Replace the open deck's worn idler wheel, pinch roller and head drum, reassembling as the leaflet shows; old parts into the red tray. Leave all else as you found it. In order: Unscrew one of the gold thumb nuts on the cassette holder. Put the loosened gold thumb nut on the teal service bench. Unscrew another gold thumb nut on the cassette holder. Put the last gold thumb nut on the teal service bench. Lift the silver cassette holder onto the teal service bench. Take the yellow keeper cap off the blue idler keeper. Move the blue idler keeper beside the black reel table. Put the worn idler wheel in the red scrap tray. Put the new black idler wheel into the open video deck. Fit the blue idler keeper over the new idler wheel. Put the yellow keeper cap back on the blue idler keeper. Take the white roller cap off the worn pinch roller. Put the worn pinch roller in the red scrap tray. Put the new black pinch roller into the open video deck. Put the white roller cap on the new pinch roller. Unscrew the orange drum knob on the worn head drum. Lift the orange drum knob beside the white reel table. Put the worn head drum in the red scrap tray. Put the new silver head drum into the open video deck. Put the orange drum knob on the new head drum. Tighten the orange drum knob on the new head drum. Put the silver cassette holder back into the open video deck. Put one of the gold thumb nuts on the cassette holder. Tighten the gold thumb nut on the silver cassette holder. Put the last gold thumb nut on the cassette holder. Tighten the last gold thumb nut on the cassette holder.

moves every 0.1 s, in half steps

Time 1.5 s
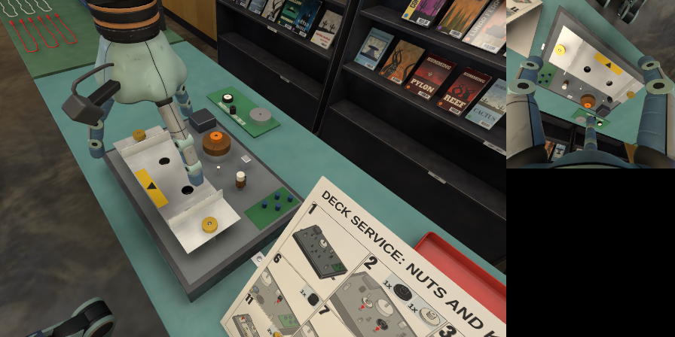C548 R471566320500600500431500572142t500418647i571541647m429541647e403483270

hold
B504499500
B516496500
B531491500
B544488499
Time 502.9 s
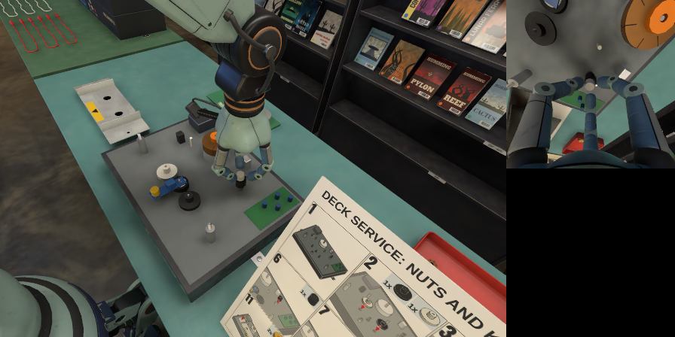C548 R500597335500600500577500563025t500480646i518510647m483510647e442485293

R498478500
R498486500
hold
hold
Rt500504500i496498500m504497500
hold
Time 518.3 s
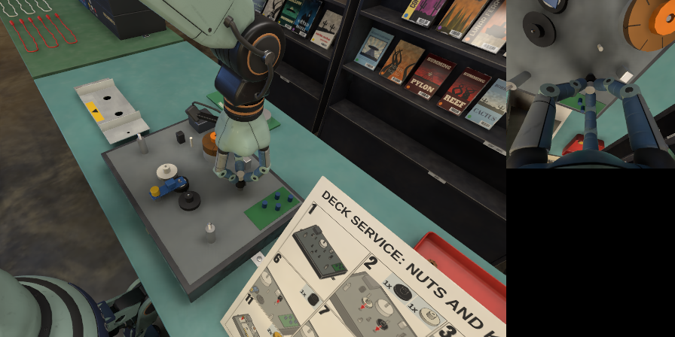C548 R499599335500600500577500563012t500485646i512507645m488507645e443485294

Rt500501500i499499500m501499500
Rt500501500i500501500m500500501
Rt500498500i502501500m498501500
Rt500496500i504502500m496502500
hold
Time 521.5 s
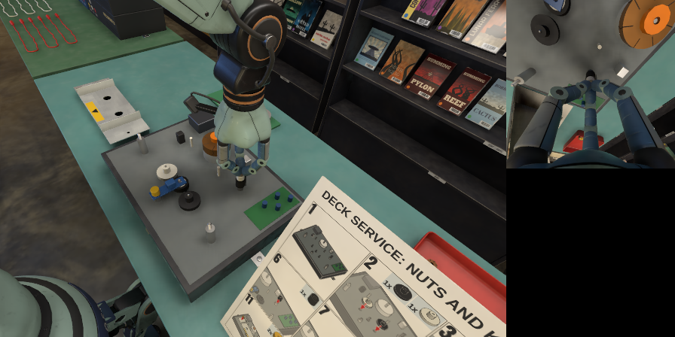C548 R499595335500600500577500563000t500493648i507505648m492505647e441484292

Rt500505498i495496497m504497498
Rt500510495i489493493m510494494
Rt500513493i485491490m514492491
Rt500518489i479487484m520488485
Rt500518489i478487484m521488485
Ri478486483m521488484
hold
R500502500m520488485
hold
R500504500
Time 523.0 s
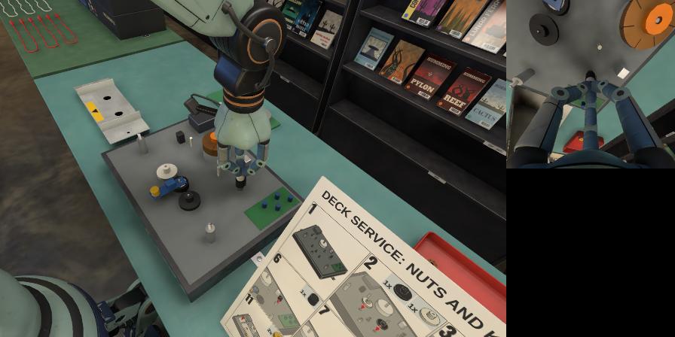C548 R499596335500600500577500563000t500495647i505504647m494504647e441484292

R500504500
hold
R500506500
hold
hold
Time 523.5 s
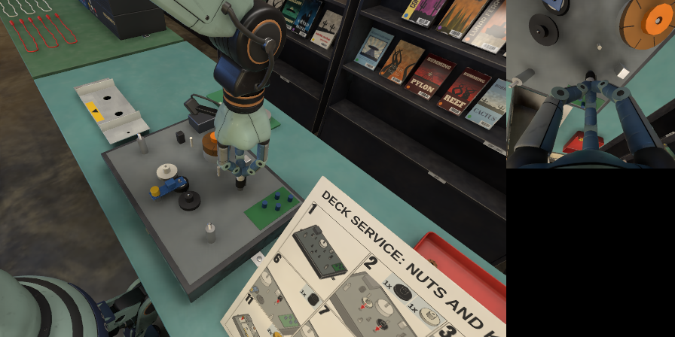C548 R499596335500600500577500563000t500495647i505504647m494504647e441485292

hold
R502508500
hold
R500508500
hold
Ri479487484
hold
R500508500
hold
R500510500
hold
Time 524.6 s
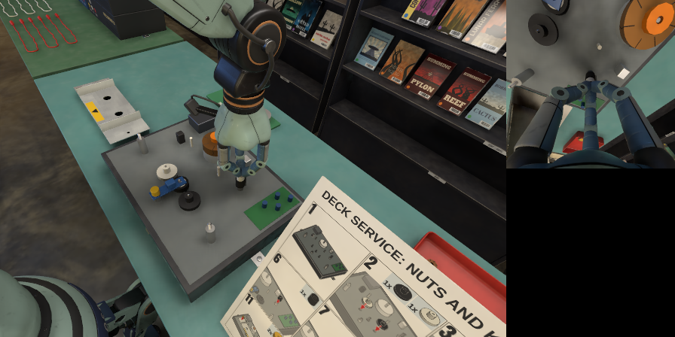C548 R499596335500600500577500564000t500495647i505504647m494504647e442485292

hold
R500512500
hold
R500500500
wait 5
R500498500
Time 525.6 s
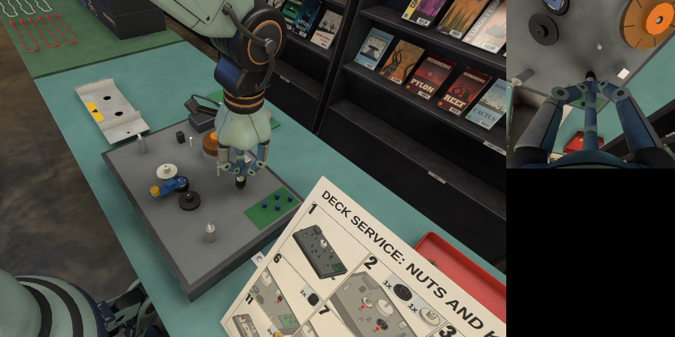C548 R499596335500600500577500563000t500495647i505504647m494504647e442485292

R500496500t500513492i484489488m516491489
Rt500499497i498498496m502498496
Rt500489499i509504499m492504499
Rt500488500i510505500m491505500
hold
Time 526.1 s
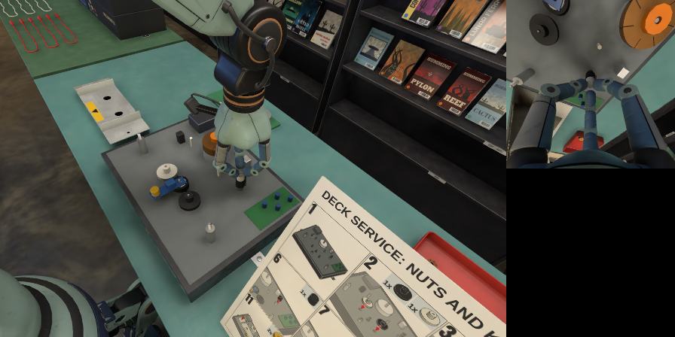C548 R499595335500600500577500563014t500484646i512507646m488507646e441484292

hold
Rt500496500i505503500m495503500
Rm496502500
hold
hold
hold
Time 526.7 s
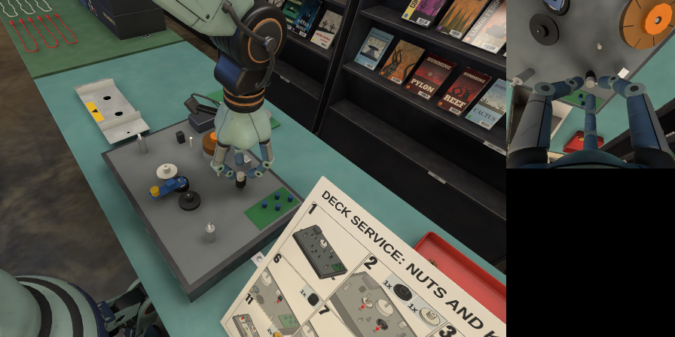C548 R499595335500600500577500563026t500479646i518511646m482510646e441484292

R500506498
R500512498
R500514500
R500514500
R500514500
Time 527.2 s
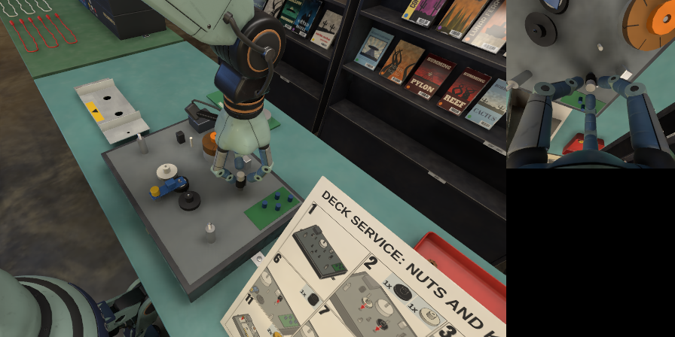C548 R499599335500600500577500563026t500479646i519511646m482510646e442485293

R500514500
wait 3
Rt500501500i498499500m502499500
Rt500502499i498499499m502499499
Rt500501500m501500500
Rt500502499i498499499m502499499
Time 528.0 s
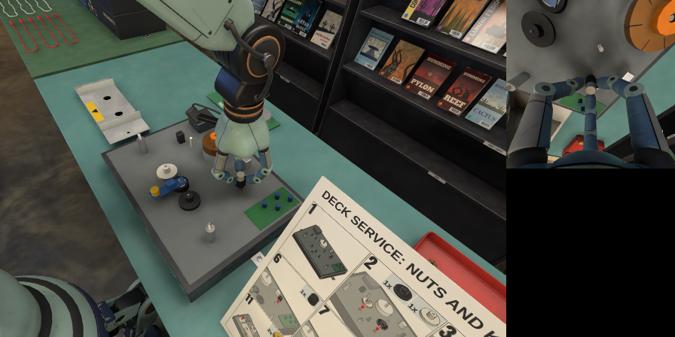C548 R499600335500600500577500563022t500481646i516510645m484509646e443485294

Rt500500501i499500500m501500500
Rt500501500i499499500m501499500
hold
Rt500502500i499499501m501499501
Rt500501500i499500500m501500500
Rt500501500i499500500
Rm501499500
Rt500501500i499499500m502499500
Ri500499500m501500500
Rt500501500i499499500m501499500
hold
Rt500501500i499499500m502499500
Rt500502501i498499501
Rt500501499i499499499m502499499
Rt500501499i499499499m502499499
Rt500502499i498499499m503498499
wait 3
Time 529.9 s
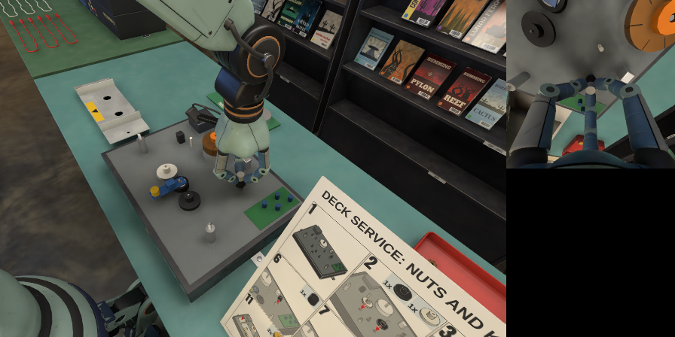C548 R499600335500600500577500563013t500485646i513507646m488507646e443485294

R500498502
hold
R500498500m503499499
hold
R500498500
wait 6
Rt500501500i499500500m501500500
Rt500501500i499500500m500500501
Rt500498500i502501500m498501500
Rt500497500
Ri502501500m498501499
Rm498501500
Rt500496500i504502500m496503500
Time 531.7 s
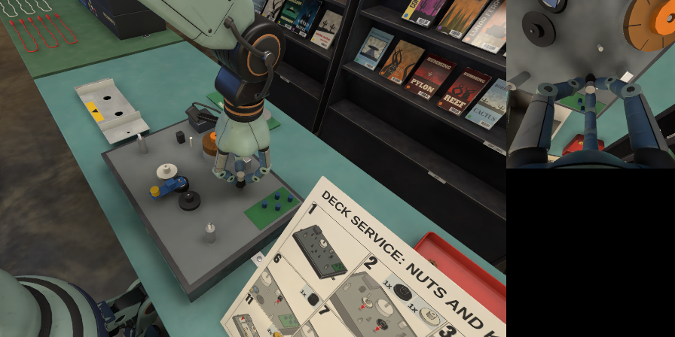C548 R500599335500600500577500563019t500482647i515508646m485508646e443485294

hold
Ri503502500m497502500
hold
hold
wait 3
R500492500
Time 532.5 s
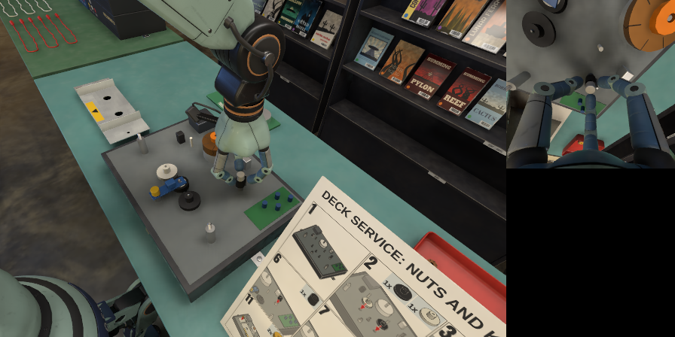C548 R499599335500600500577500563027t500478647i518511646m482511647e443485294

R500484500
R500476500
R498472500498502500500
R500480500500508500500
R500488500500514500500
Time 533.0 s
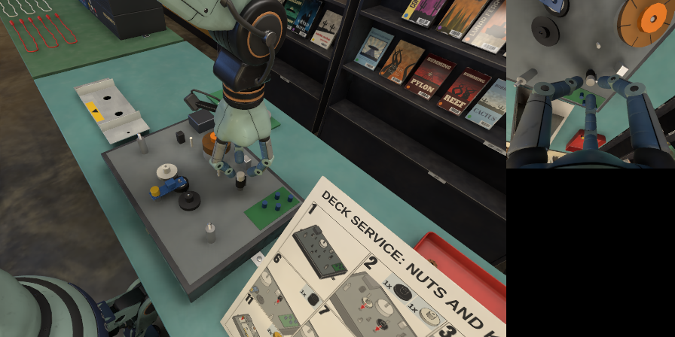C548 R499594335500600500580500560027t500478647i518511646m482511647e441484292

R500490500500518500500
R500488502500520500500i501501500m499500500
R500486502500522500500
R498484502500524502500
R496486504500526502500
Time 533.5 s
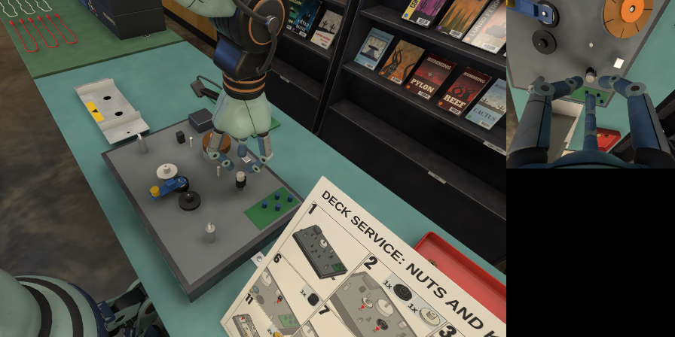C548 R499590336500600500591500542028t500478647i519511646m481511647e439484291

R496490506500528500500
R495492510500528500500
R495494512500528500500t500499500
R495496512500530500500
R493498513500532500500
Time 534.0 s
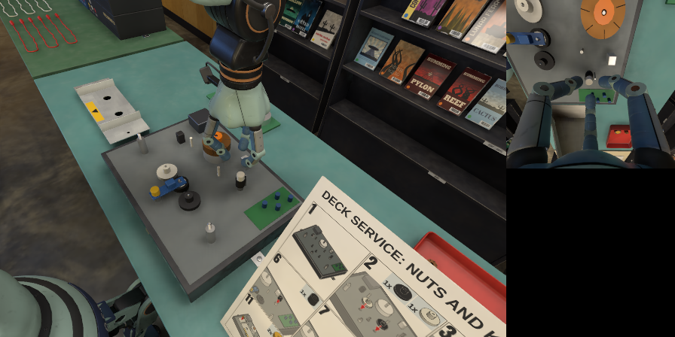C548 R498588339500600500599500516029t500478647i519511646m481511647e439484291

R491500513500532500500
R491502513500534500500
R493500513500534500500
R493500513500536500500t500499500i501500500m499501500
R491500513500536500500
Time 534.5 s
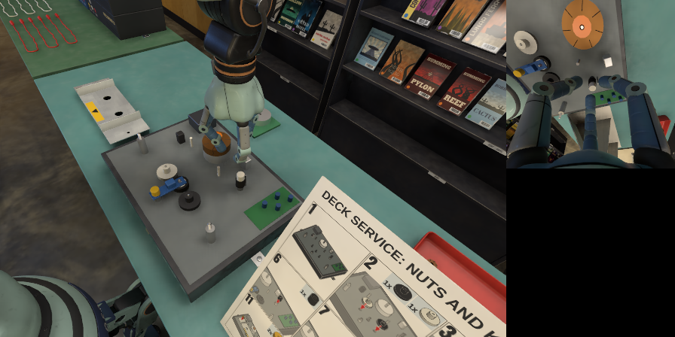C548 R495588342500600500598500483030t500477647i520511646m480511647e439484291

R491500515500536500500
R493500513500538500500
R493500513500538500500
R493500513502538500500
R493500513502538500500i501501500
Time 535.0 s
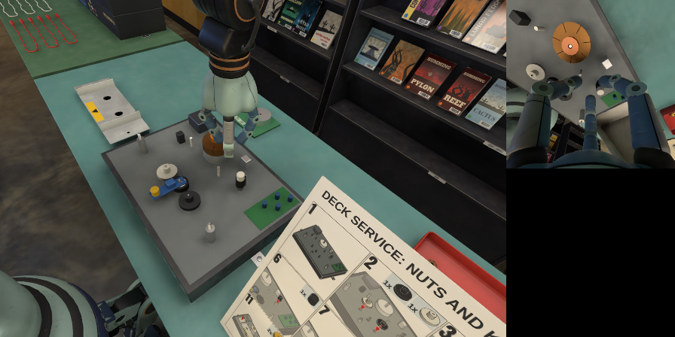C548 R493588346500600500586500449031t500477647i520511646m480512647e439484292

R493500513500536500500
R493500515500538500500
R493500515500538500500
R493502513500538500500t500499500
R493502513500536500500
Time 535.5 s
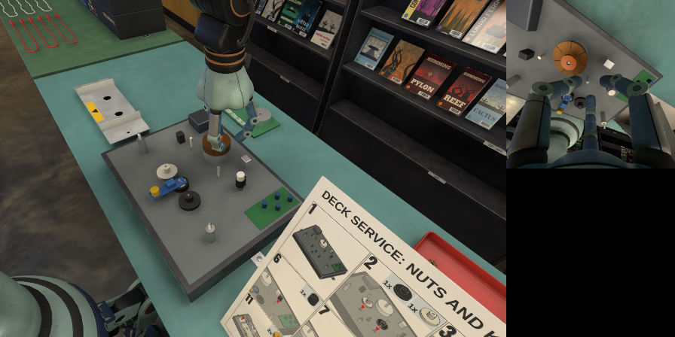C548 R491588350500600500563500422032t500476647i521512646m480512647e439484293

R493500513500536500500m499501500
R493498513500536500500
R493500513500536500500
R493500513502534500500
R493500515502534500500
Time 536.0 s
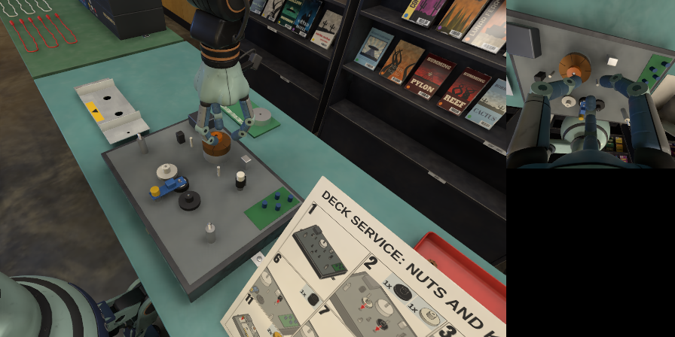C548 R489588353500600500533500406033t500476647i521512646m479513647e440485294

R493500513500534500500
R493500513500532500500t500499500i501500500m499500500
R493500513500530502500
R493500513500530502500
R491502515500528500500
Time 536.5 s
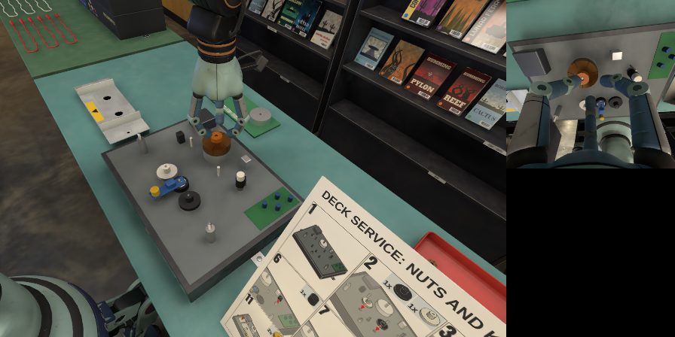C548 R488588357500600500504500400034t500475647i522512647m478513647e440485296

R491502515500526500500
R493504513500526500500
R495506510500526500500i500501500
R497510508500524500500
R496512504500522500500
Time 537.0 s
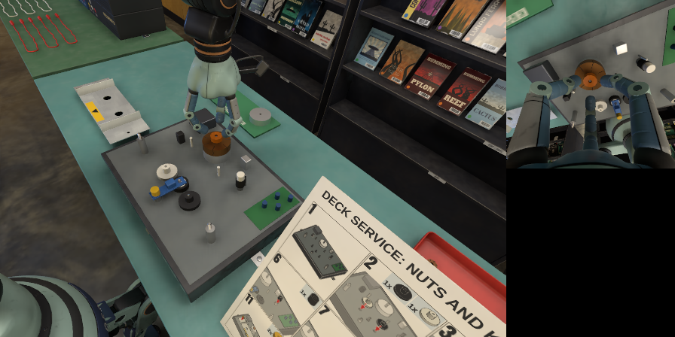C548 R486590360500600500480500402035t500475647i522513647m478513647e441486298

R498510502500520500500
R500506502500516500500
hold
hold
hold
R500502498
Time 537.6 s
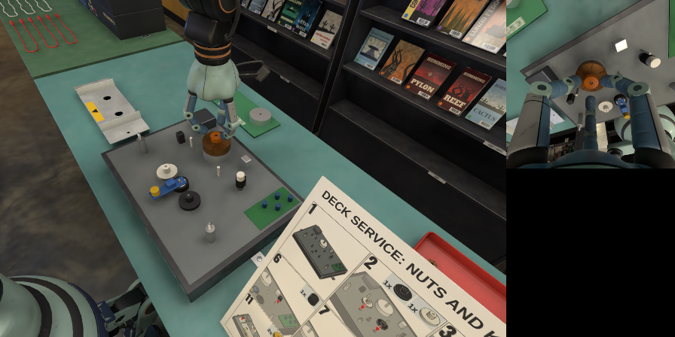C548 R486591360500600500471500404035t500475647i522513647m478513647e441486298

R500508498
R500512498500502500500
R498512498
R498510498
R500512500
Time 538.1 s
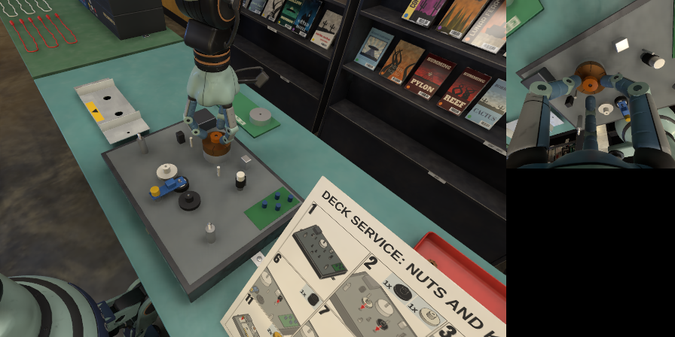C548 R485594359500600500470500404035t500475647i522513647m478513647e442486299

R502510500
R500506502t500499500
R498504502
R500504500
R500504500
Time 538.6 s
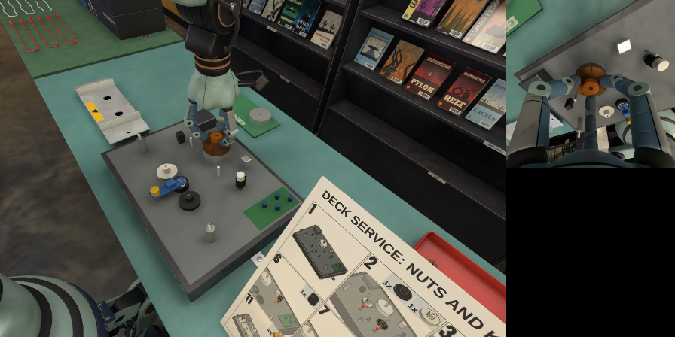C548 R486596360500600500470500404035t500474647i522513647m478513647e443487300

R500504500
R500504498
R500506498
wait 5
Rm499501500
hold
hold
Rt500505500i496497500m504498500
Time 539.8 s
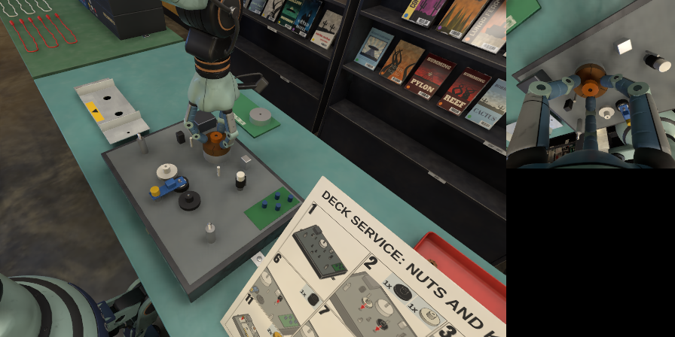C548 R485597359500600500470500404036t500474647i522513647m478513647e443487300

hold
R500500500500492500500t500505500i496497500m504497500
R500500500502470500500t500505500i496497500m504497500
R500500500502444500500t500505500i496498500m504497500
R500500500500422500500t500501500i496498500m505498500
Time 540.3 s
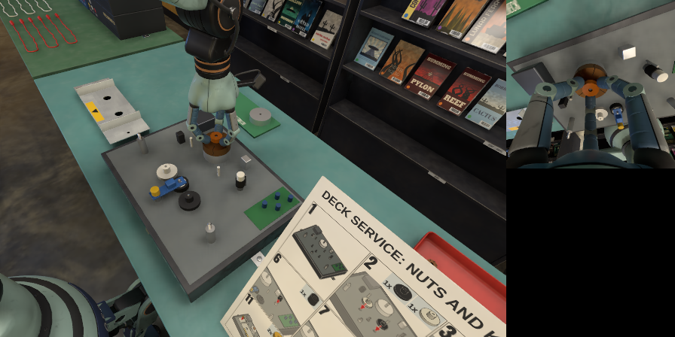C548 R486597359500600501492501400023t500480647i517510647m483509647e443487300

R498500498500408500500i498499500m501500500
R500500498500400500500t500506497i495496497m507498497
R502502500500404500500t500511495i489491493m513496493
R500502502500420500500t500515493i485487490m516491491
R500500500500442500500
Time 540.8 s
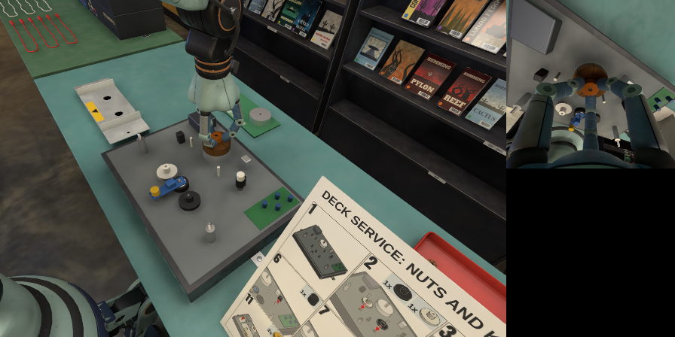C548 R485597359499600500569500428019t500482646i514511646m486509646e443487300

R500498500500468500500t500511495i490489493m511492494
Rt500510496i491490494m509494495
hold
Ri491489494
hold
hold
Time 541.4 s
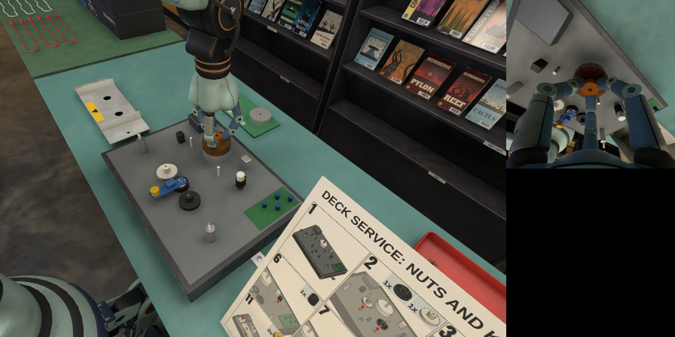C548 R486597359499600500579500438019t500481647i514510646m486509646e443487300

hold
Ri491489494m508493495
R500498502500482500500
R500498502500458500500
R498498502500436500500t500512495i491488493m510493494
R498498500500416500500t500513494i489487492m512492493
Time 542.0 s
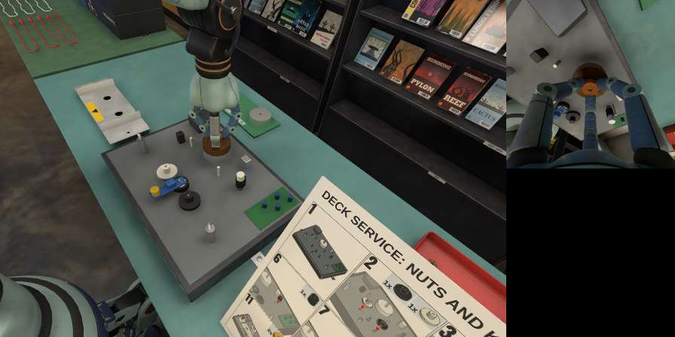C548 R486597359499600500593500463019t500482647i514510646m485508646e443487300

R498498500500406500500t500514494i487486491m513491492
R498498500500404500500i487485491
R498498500500404500500
R498498500500404500500
R498498498500404500500
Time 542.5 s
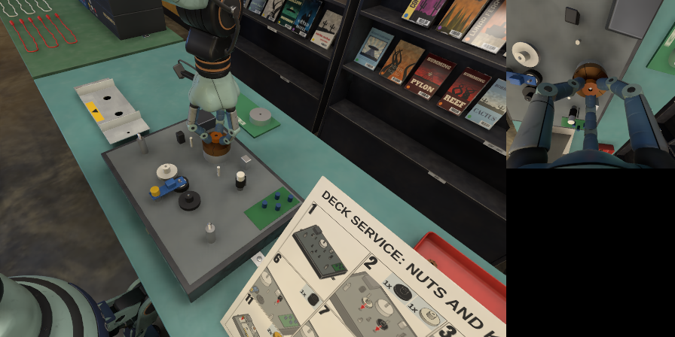C548 R486597359500600500588500548019t500482647i514510646m486509646e443487300

R498498498500402500500
R498498498500402500500
R498498498500404500500
R498498498500404500500
R498498498498404500500
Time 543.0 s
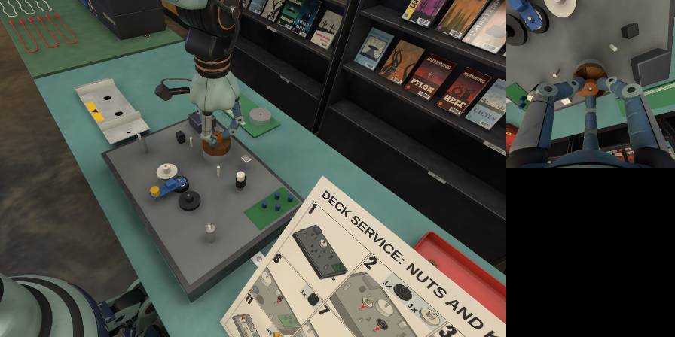C548 R486597360500600500516500599019t500482647i514510646m486509646e443487300

R498498498498402500500
R498498496500404500500
R500500496500402500500
R500500496500406500500t500514493i488485491m512490493
R500500498500406500500
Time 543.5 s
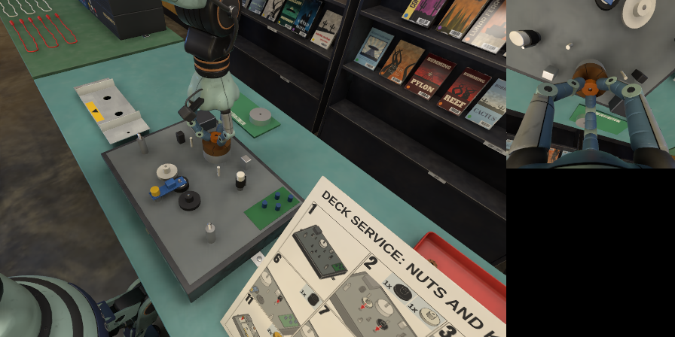C548 R485597360500600500433500574019t500482647i514510646m485508646e443487300

R500500498500404500500
R502500498500404500500
R502500498500404500500
R502500498500404500500
R502500498500406498500
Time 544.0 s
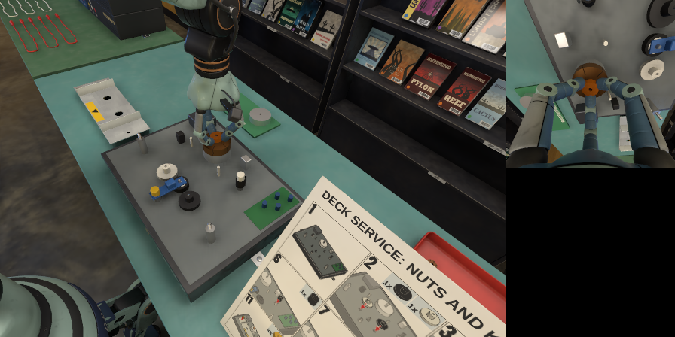C548 R485597360500600500400500493019t500482646i514510646m485508646e443487300

R502500498500416498500
R502500500500432500500
R502500500500456500500
R502500500500482500500i489484491
hold
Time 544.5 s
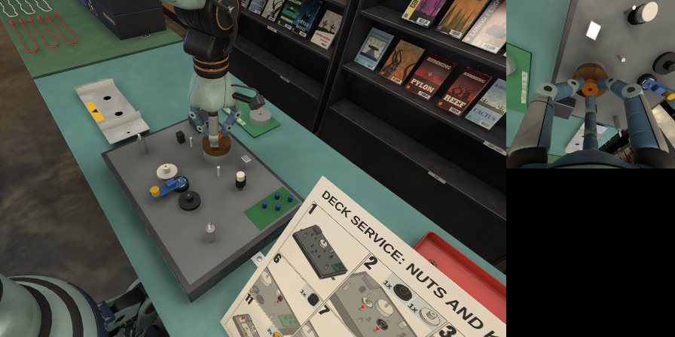C548 R485597359500600500417500444019t500482647i514510646m485508646e443487300

hold
Rt500509496i491491495m507494496
Rt500502499i498498499m502499499
Rt500499500i501501500m499501500
Rt500497500i503501500m497502500
Rt500495500i505502500m495502500
Rt500495500i506501500m495502500
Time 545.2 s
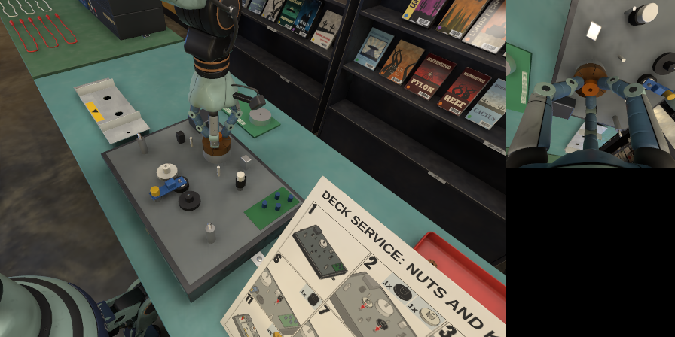C548 R486597359500600500417500444026t500478647i517511646m483511646e443487300

Rt500497500
Ri502500500
hold
R500498500
R500496500500508500500
R500498500500532500500
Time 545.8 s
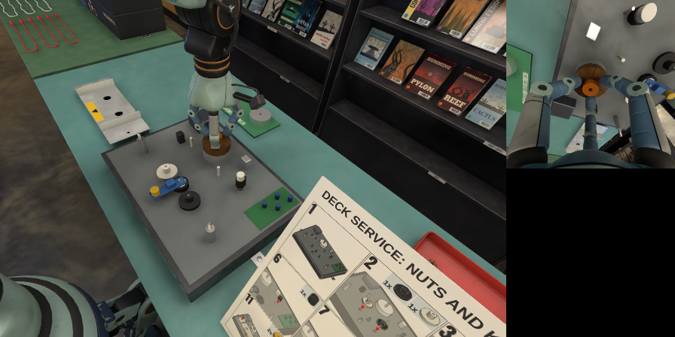C548 R486596359500600500416500446033t500476647i521512647m479512646e443487300

R500500500500558500500
R500500500500582500500
R500500500500598500500
R500500500500604500500
R500500500500604500500
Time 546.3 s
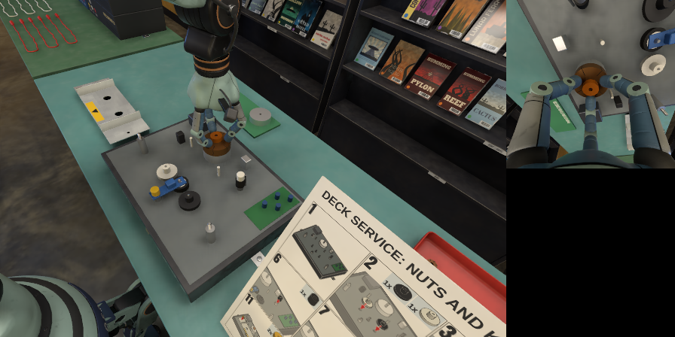C548 R486596359500600500402500520033t500476647i521512647m479512646e442487300

R500500500500604500500
R500500500500606500500
R500500500500604500500
R500500500500604500500
R500500500500604500500
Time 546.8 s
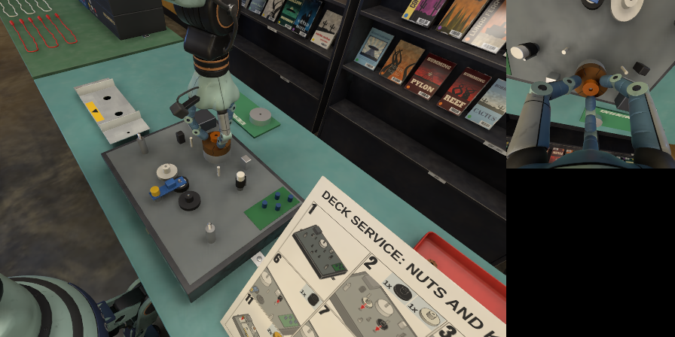C548 R486596359501600500463501593033t500476647i521512647m479512646e442487300

R500500500500604500500
R500500500500604502500
R500500500500602502500
R502500500500604500500
R500500500500604500500
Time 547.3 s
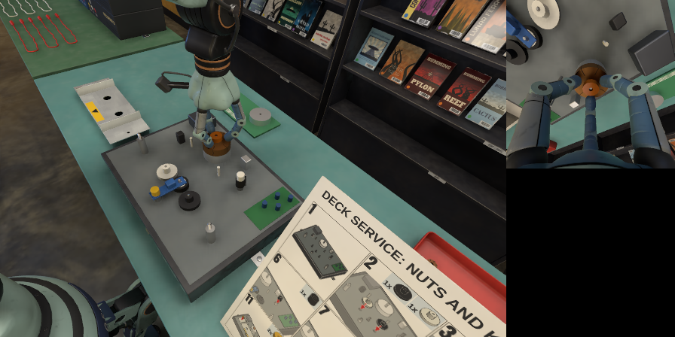C548 R486596359500600499557501582033t500476647i521512647m479512646e443487300

R500500500500604500500
R500500500500604500500
R500500500500604500500
R500500498500604500500
R500500498500604500500
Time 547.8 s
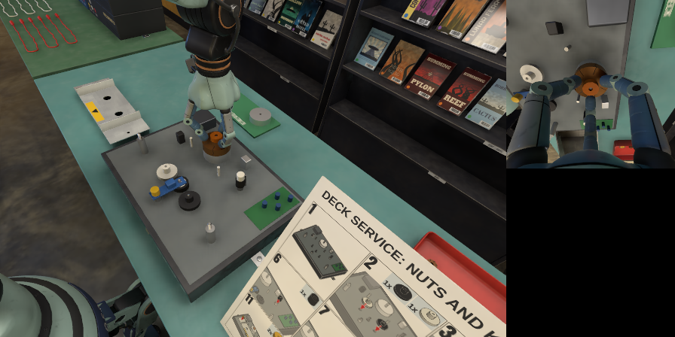C548 R485596359499600500600501499033t500476647i521512647m479512646e443487300

R500500500500604500500
R500500500500606500500
R500500500500604500500
R500500500500604500500
R500500500500604500500
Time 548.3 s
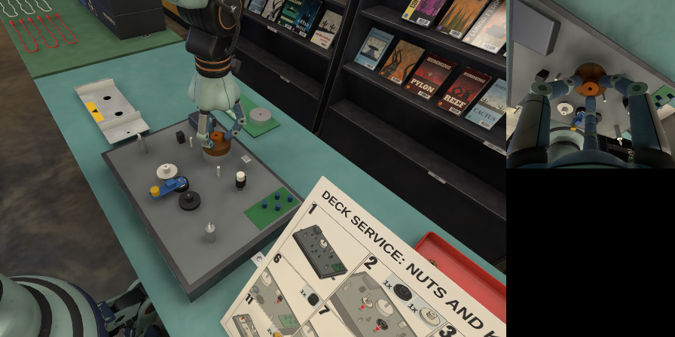C548 R486596359499600500554501416033t500476647i521512647m479512646e443487300

R500500500500604500500
R500500500500600500500
R498500500500584500500
R498500502498562500500
R500500502498532500500
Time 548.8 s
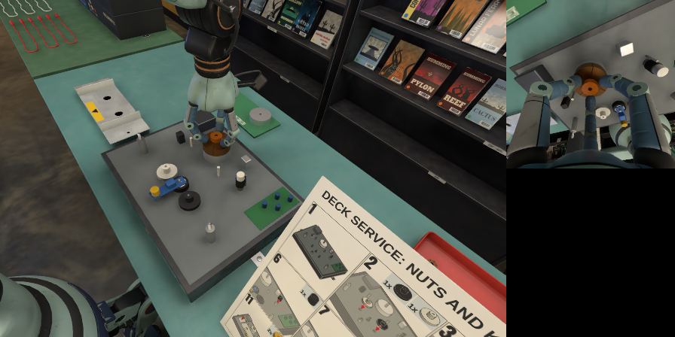C548 R485596359500600500475500403033t500476647i521512647m479512646e443487300

hold
hold
Rt500501500i499500500
Rt500505498i494497498m505497498
R500502500t500501500i499500500m501500500
Rt500505498i494496497m506497498
